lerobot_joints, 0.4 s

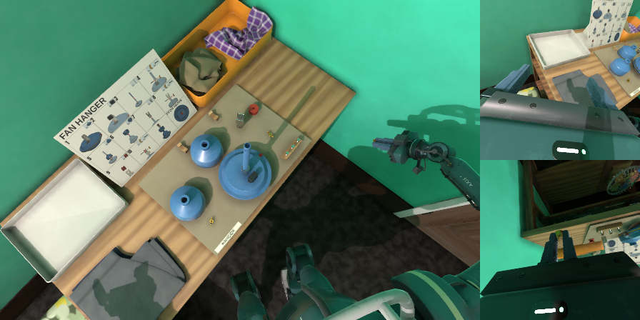R joints 39 80 -61 83 -60 36 -53, 500 -465 95, 57 37 -74, -53 85 1, 12. L joints -28 43 97 85 87 -99 -53, 171 700 281, 86 -1 -51, -1 -100 0, 110. Torso joints 405. Base. Camera 286 123 1059, 29 -9 -95, -28 -96 0
{"right_j1.pos": 39.2, "right_j2.pos": 79.7, "right_j3.pos": -60.6, "right_j4.pos": 83.1, "right_j5.pos": -59.8, "right_j6.pos": 35.6, "right_j7.pos": -53.3, "right_grip.pos": 11, "left_j1.pos": -27.8, "left_j2.pos": 42.7, "left_j3.pos": 97.0, "left_j4.pos": 84.7, "left_j5.pos": 87.4, "left_j6.pos": -99.0, "left_j7.pos": -52.8, "left_grip.pos": 100, "t1.pos": 405.4, "forward.pos": 0.0, "left.pos": 0.0, "turn_left.pos": 0.0}

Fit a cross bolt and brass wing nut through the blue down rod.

{"right_j1.pos": 39.2, "right_j2.pos": 79.6, "right_j3.pos": -60.6, "right_j4.pos": 83.0, "right_j5.pos": -59.8, "right_j6.pos": 35.7, "right_j7.pos": -53.3, "right_grip.pos": 0, "left_j1.pos": -27.8, "left_j2.pos": 42.6, "left_j3.pos": 97.2, "left_j4.pos": 85.0, "left_j5.pos": 87.5, "left_j6.pos": -99.1, "left_j7.pos": -52.7, "left_grip.pos": 100, "t1.pos": 405.4, "forward.pos": -10.4, "left.pos": -6.8, "turn_left.pos": -3.1}
